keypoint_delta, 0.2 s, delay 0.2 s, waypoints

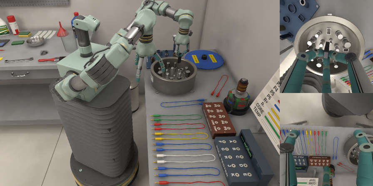R 15 544 853, 0 100 0, 45 0 89, 142, tips 0 -82 147, 71 41 147, -71 41 147. L 236 667 1218, -6 100 5, 97 7 -23, 7, tips 0 12 144, 13 -6 145, -7 -4 144. Base. Camera 1707, -2 63 78, 100 2 0

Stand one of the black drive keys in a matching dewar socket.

R500500500500500500500500500 L523529519494500508507501501t502488493i486514489m502500499 B500500499
